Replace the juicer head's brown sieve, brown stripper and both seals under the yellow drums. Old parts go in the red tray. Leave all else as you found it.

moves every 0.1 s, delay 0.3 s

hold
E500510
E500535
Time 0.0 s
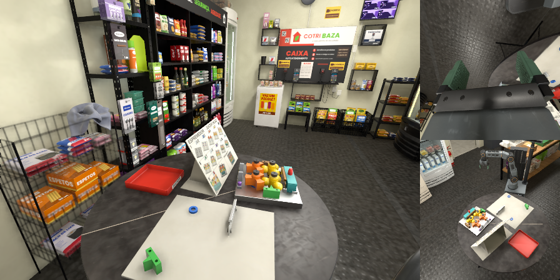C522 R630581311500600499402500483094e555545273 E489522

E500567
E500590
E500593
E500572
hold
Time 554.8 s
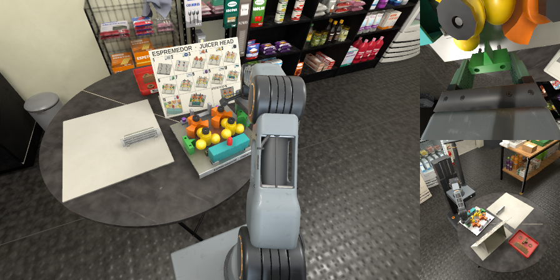C549 R541644412499600501453499588069e536560334 E480549

R500503500
R500507500
R500508499
R500508499
R500507500
R499508500
hold
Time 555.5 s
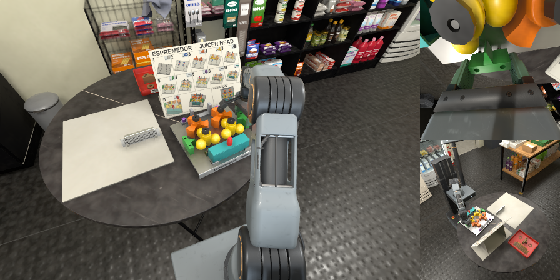C549 R541646412499600500453499588069e536561335 E480549

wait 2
R500500500
R500501500
R500502500
R500503499
R500503499
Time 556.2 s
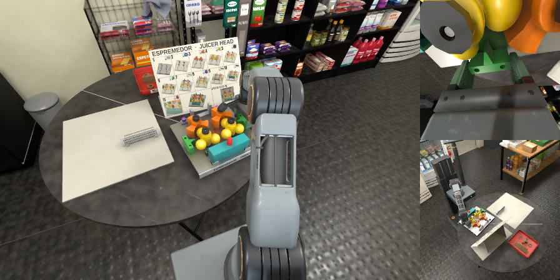C549 R541649412500600501453499588069e536562335 E480549

R500502500
R500503500
R500504500
hold
R500505500
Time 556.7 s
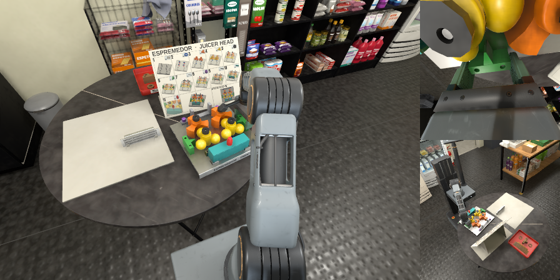C549 R541650412500600501453499588069e536562336 E480549

hold
hold
R499504500
R499503500
R499501500
R499499501
R499498501
R499497500
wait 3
R500497500
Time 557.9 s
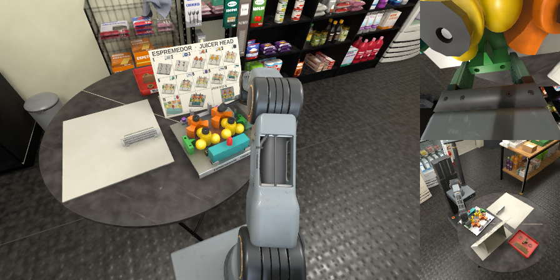C549 R541650412500600501453499588069e536562336 E480549

R500494500
R500491500
R501489500
R501488499
R501489499
R501490499
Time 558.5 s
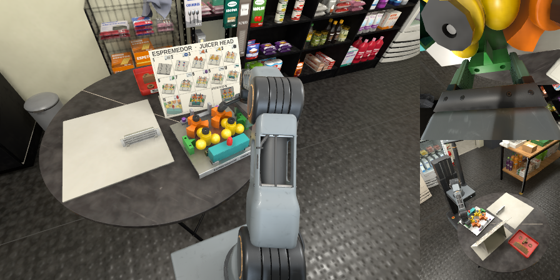C549 R541648412500600501453499588069e536561335 E480549

R501491500
R500492500
R500494500
R500496500
R500498500
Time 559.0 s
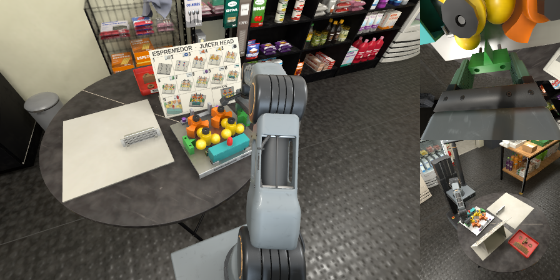C549 R542642412499600501453499588069e536559333 E480549

R500499500
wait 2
R499501500
R498502500
R499503499
R500503499
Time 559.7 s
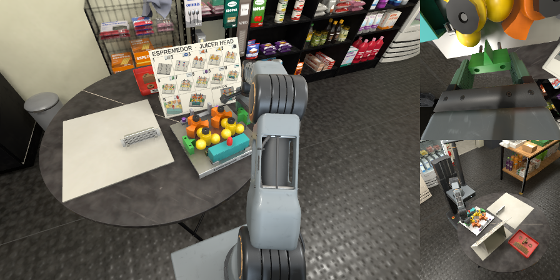C549 R542640412499600501453499588069e536559333 E480549

R501502500
R500503501
R500503501
R499503500
R500503500
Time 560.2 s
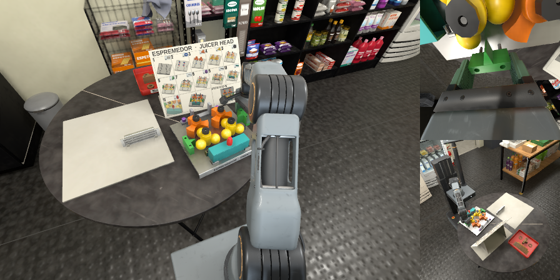C549 R541642411499600501453499588069e536559333 E480549

R500503500
hold
hold
hold
R499503500
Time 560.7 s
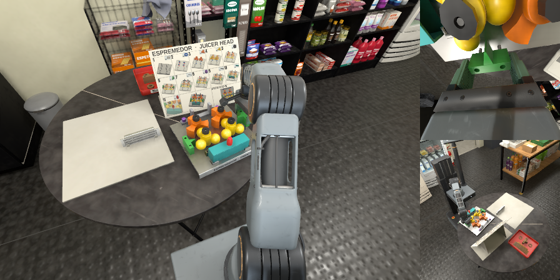C549 R541643412500600501453499589069e536560334 E480549

R499507500
R499508499
R500507499
R500507499
R500507499
R500504499
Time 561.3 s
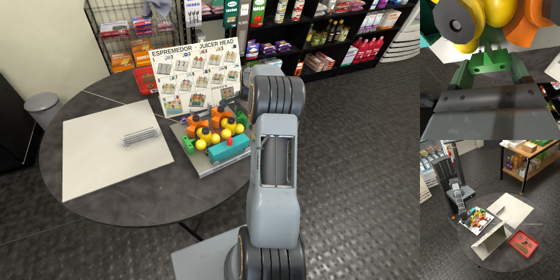C549 R541646412500600501453499588069e535560334 E480549

hold
hold
R500501500
R499501500
R499502500
R499502500
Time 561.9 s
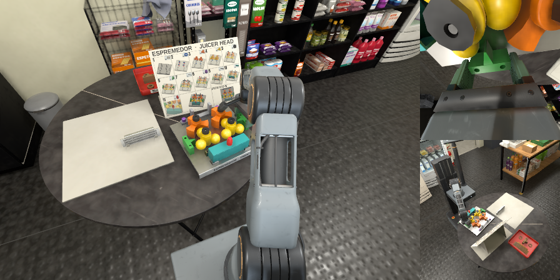C549 R541648412500600501453499588069e536561335 E480549

R499502500
R499502500
R499502500
R499503500
hold
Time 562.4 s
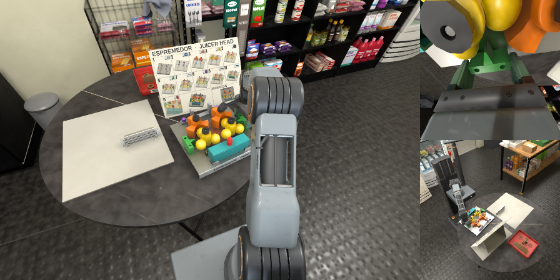C549 R541649412500600501453499588069e536562335 E480549

R499502500
hold
hold
R499501500
hold
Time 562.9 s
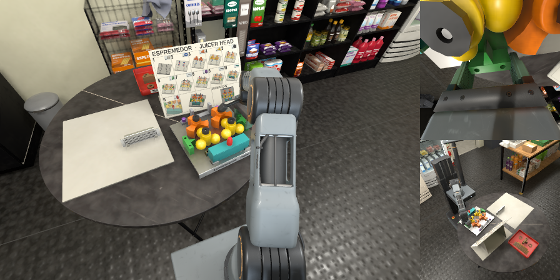C549 R541650412500600501453499588069e536562336 E480549

hold
hold
R499502500
R499503500
R499504500
R499505500
R499506500
R498507500
R498509500
R499509499
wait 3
R499508499
R499507499
R499505499
R499503499
R499502499
R499501499
R499500499
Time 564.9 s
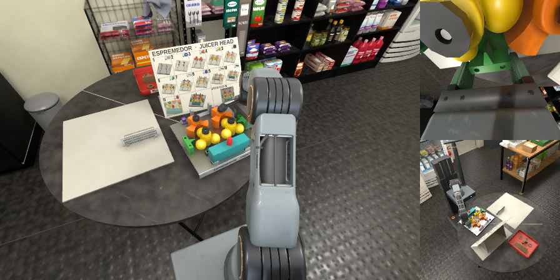C549 R541650412500600501453499588069e536562336 E480549

hold
hold
R499500499500500501514
hold
hold
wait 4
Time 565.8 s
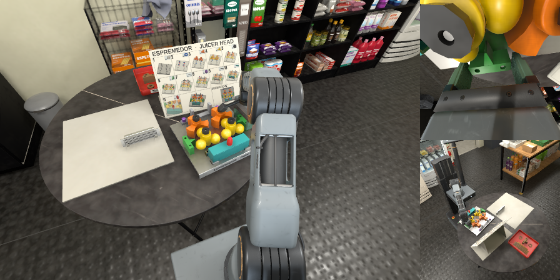C549 R541650412499600501453499588082e536562336 E480549

hold
R500493500
R500486500
R500482501
R500483501
R501483501
R501484501
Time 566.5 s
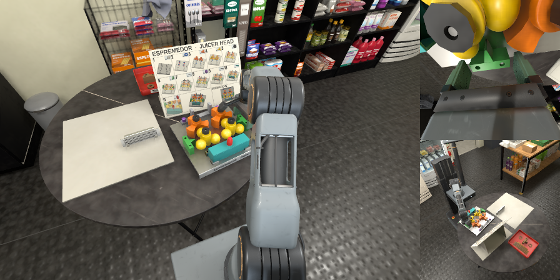C549 R541647412499600501453499588083e536561335 E480549

R501490501
hold
R500500500
hold
R500499500500499500497
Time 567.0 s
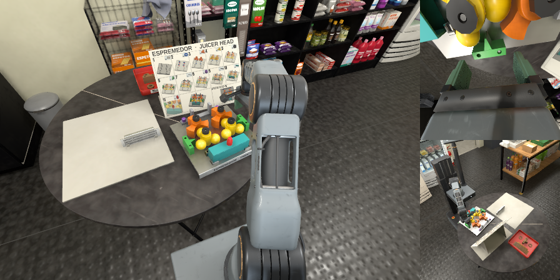C549 R541639412499600501453499588083e536559333 E480549

R499493500500497500500
R498485500500493500490
R495475498500488499495
R493470497500484499500
R488475495500482500500
R484485494499481500496
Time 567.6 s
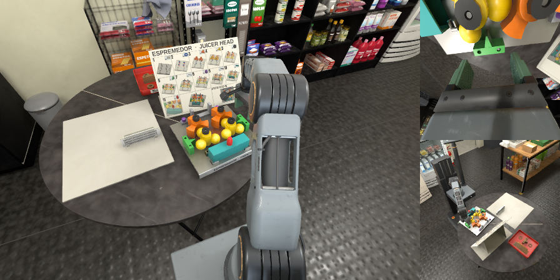C549 R541635412499600501447499585073e535558332 E480549

R480494493499481500500
R478497493500482500492
R477498493500482500500
R477498492500482500500
R477499493500481500500
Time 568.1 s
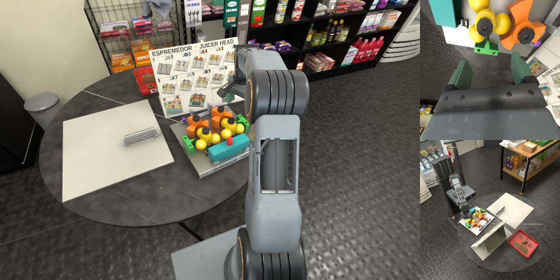C549 R533626409500600500422500563072e532554328 E480549

R477499493500482501495
R477500493499482500500
R478500492500481500500
R477500492500481500500
R477500492500482500496
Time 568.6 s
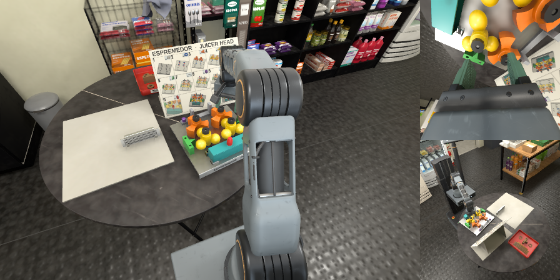C549 R521625406499600500406499533063e528551325 E480549

R478500492500482500500
R478499492500481500497
R478497493500481500500
R478498493499482500500
R478499493499482501500
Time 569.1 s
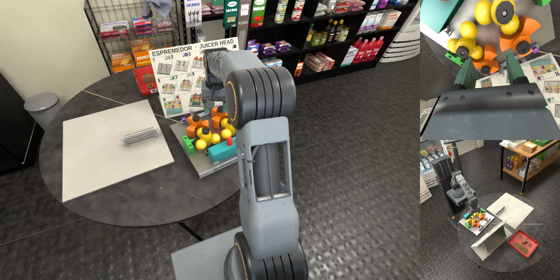C549 R509625402500600500400500499056e523550322 E480549

R477500494500482501496
R478499493500482500500
R478499493500482500497
R477499494500481500500
R477499496500483500500
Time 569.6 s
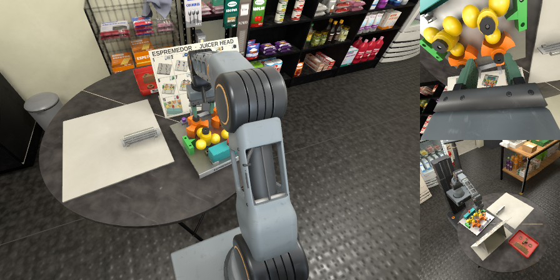C549 R496624399500600499406499466052e519549320 E480549

R485500498500489500500
hold
hold
hold
R489501501500493500503
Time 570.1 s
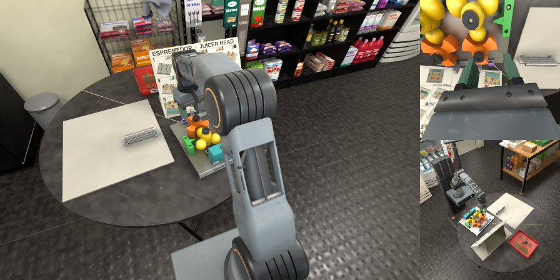C549 R487624396500600499419500442049e515550320 E480549

R479502502500485500495
R473503503500481500500
R474502503500481500491
R474502503500482500500
R475502503500482500495
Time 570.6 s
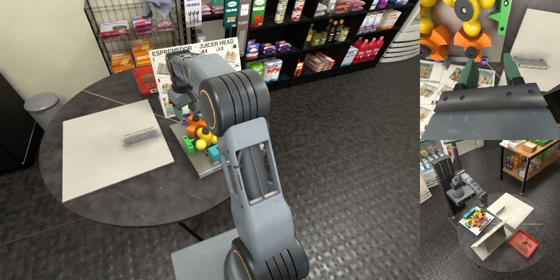C549 R481625397500600499427500431052e513551321 E480549

R476502503500481501500
R476502502500481501500
R476503501500482500500
R475504501500482500495
R474504502500482500500
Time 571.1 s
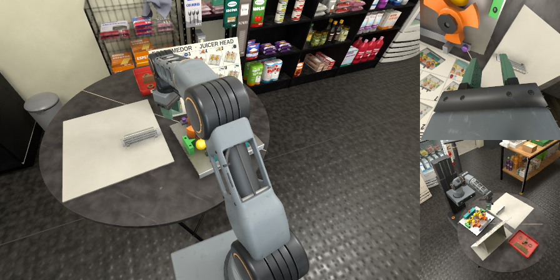C549 R467626399500600499455499411039e506557325 E480549

R474503503500481500500
R475503502500481500500
R475503502500482501495
R474503502500482501500
R474504503500482500500
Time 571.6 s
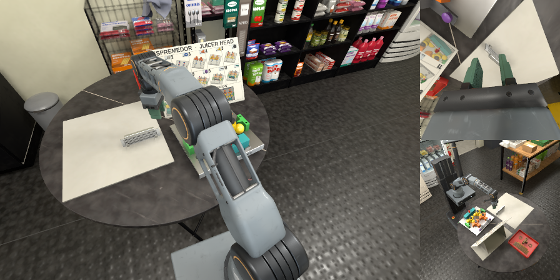C549 R454627400501600499488499401034e499564328 E480549

R478509502501482500500
R483516501501483500500
R490522502500485500500
R496526503500488500503
R500523502500491501500
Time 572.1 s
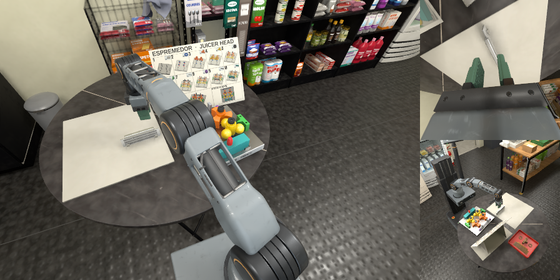C549 R441631401501600500521499402029e491576332 E480549

R501515499500493501497
R500509498500496500500
R499505499500498500500
R499503499
R500501500
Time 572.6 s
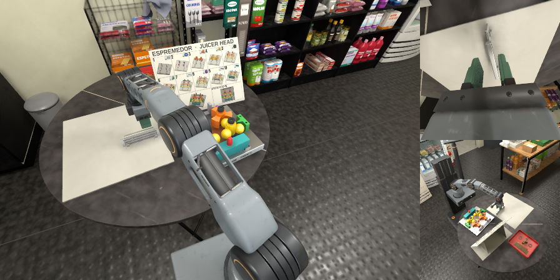C549 R439641401501600500539499408032e489580333 E480549

hold
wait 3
R500503500500500500503
R501506499500500500496
R501508499500499500500
R501507499500499500495
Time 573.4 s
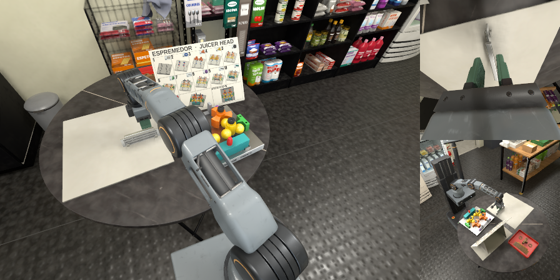C549 R439642401501600499540499408026e489581333 E480549

R500508499
R500508499500500500496
R500508500
R501507500
hold
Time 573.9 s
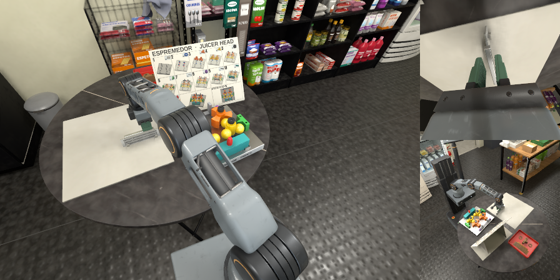C549 R439646401501600499540499409021e489581333 E480549

R500501500
hold
hold
hold
R500501500
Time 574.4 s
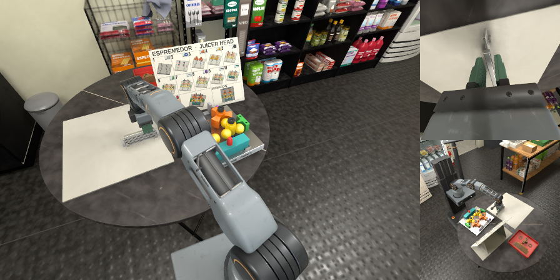C549 R439649401501600499540499409020e489581333 E480549

hold
R500501501
R500501501
R500501500
hold
R500500500
hold
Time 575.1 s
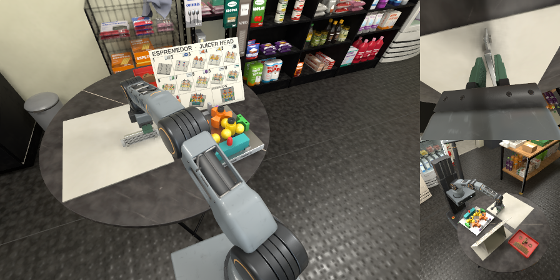C549 R439649401501600499540499409020e489582334 E480549

hold
hold
R501500500500500500480
hold
hold
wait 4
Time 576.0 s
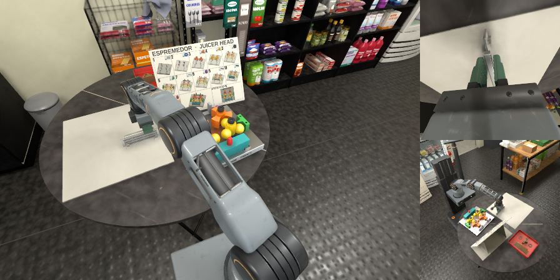C549 R439650401501600499540499409012e489582333 E480549

hold
R499498500
R499497500
R500494500
R500491500
R500489500
R500489500
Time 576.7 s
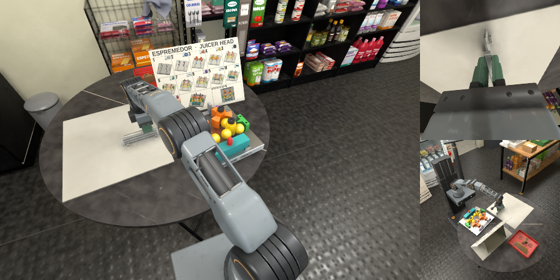C549 R439649401501600499540499409011e489582333 E480549

R500490500
R500491500
R500493500
R500494500
R500496500
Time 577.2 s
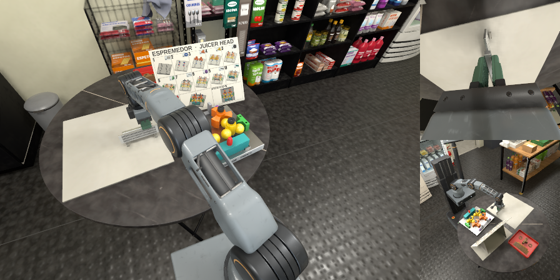C549 R439644401501600500540499409011e489580333 E480549

hold
hold
hold
R503495496
R506490492
R510482485500499500500
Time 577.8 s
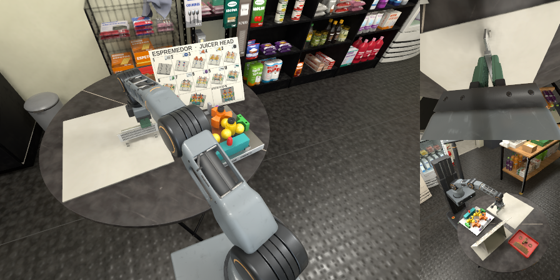C549 R439642401501600499540499409011e489580333 E480549

R513478480
R515476479500499500500
R517478479500499500500
R520483480
R523487481499499500500
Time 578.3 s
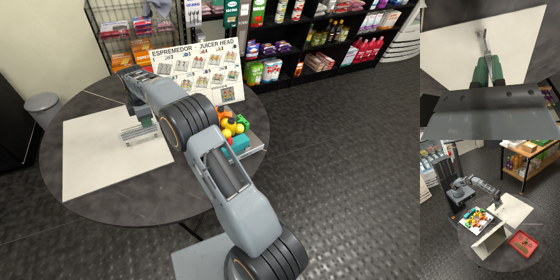C549 R444634394501600500541500409011e493569328 E480549

R526489482499498500500
R528489482
R529489481500499500500
R529490482500499500500
R528491482500498500500
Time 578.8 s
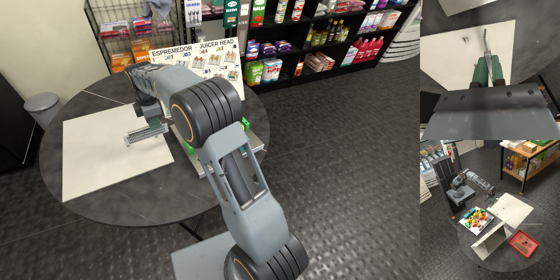C549 R455627384500600500544500410011e502553318 E480549

R528492482
R529492481499499499500
R530492483499499499500
R530493490
R531495499500499500500
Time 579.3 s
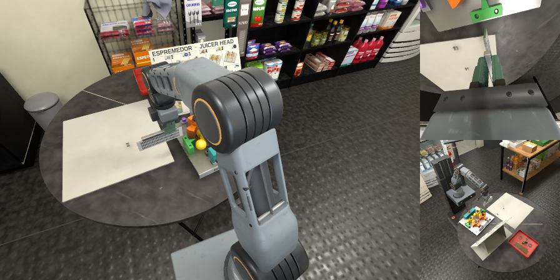C549 R470622374500600500545500411011e512543307 E480549

R532498506
R533500510
R533501512
R533500513
R533499513
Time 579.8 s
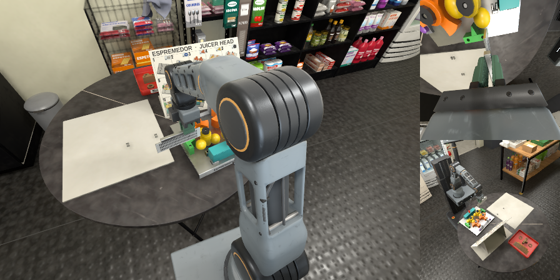C549 R487620371501600500547500412011e520538299 E480549

R533499513
R533500513
R533501512
R533501512
R532501512
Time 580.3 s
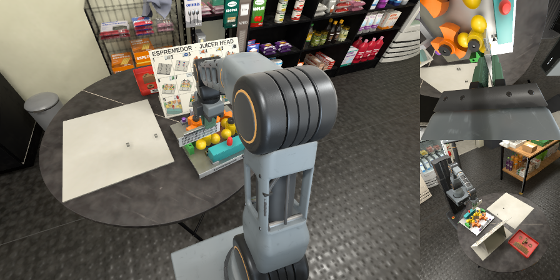C549 R504620378501600500547499412011e525538301 E480549

R530501512
R527502511
R521506509
R514510506
R507512503
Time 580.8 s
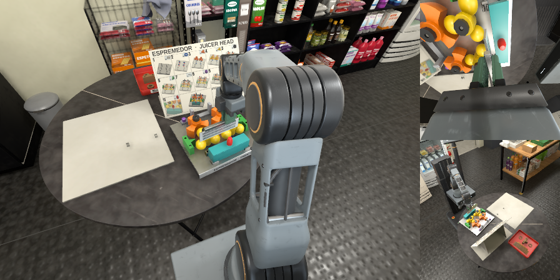C549 R521621384501600500547499412011e529539305 E480549

R502511502
R500508501
R499505500
hold
R500501500
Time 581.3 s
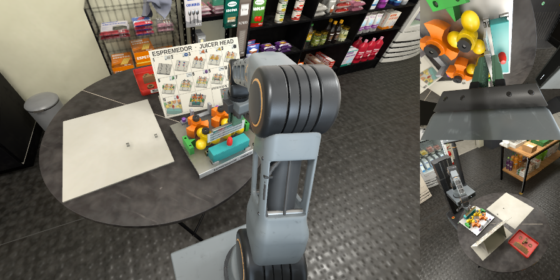C549 R526626387501600500547499412011e530541308 E480549

R500500500
hold
hold
R500501500
R500503500
R499505500
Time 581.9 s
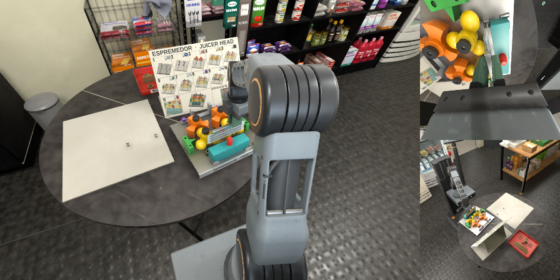C549 R526627387501600500547499412011e530541309 E480549

R499506500
R499507500
R500507501
R500507501
R500507500
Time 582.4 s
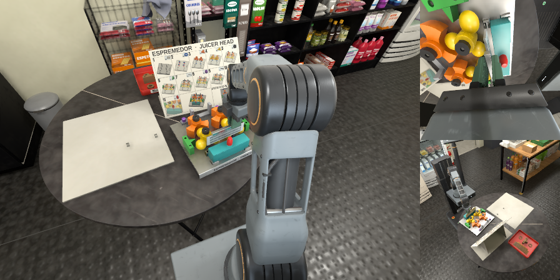C549 R526630387501600500547499412011e530541310 E480549

R500507500
R500507500
R500508500
R500507499
R500506500
